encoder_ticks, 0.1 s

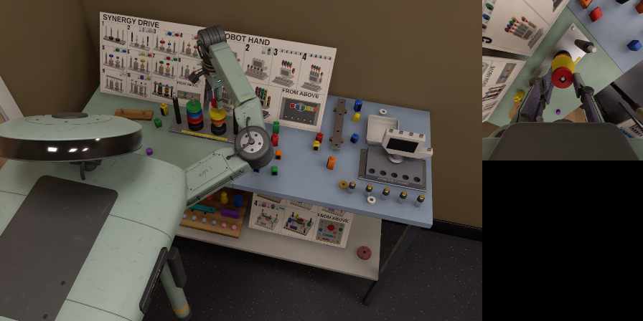R joints 58 107 -74 94 -72 104 -91, 723 -80 160, 1 -1 -100, -75 -66 0, 36. Torso joints 576. Base. Camera -271 -419 1175, 60 15 -79, 25 -97 0
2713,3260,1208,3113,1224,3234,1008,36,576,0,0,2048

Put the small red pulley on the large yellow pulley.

2724,3269,1174,3130,1232,3195,1005,0,575,0,0,2048
